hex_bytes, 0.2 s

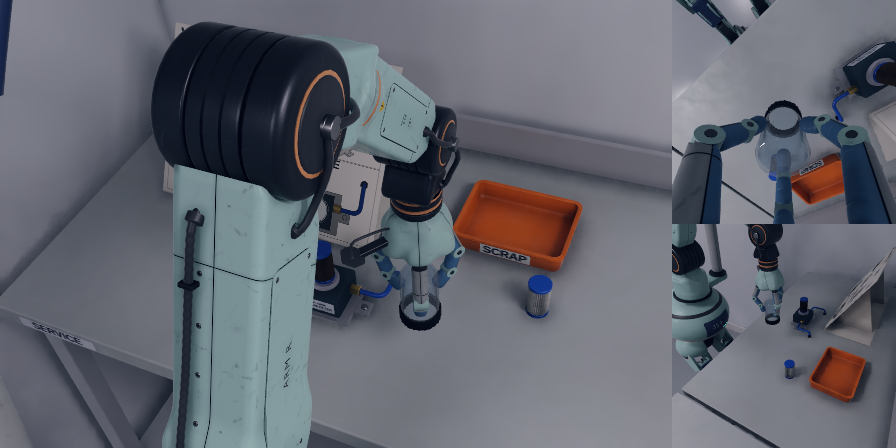R 33 767 643, 0 100 0, 2 0 100, 43, tips 0 -30 146, 25 15 146, -26 14 146. Base. Camera 917, -7 70 71, 100 10 0

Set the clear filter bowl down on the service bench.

7957928AC800800800CD7800800800800800800800800800800800800
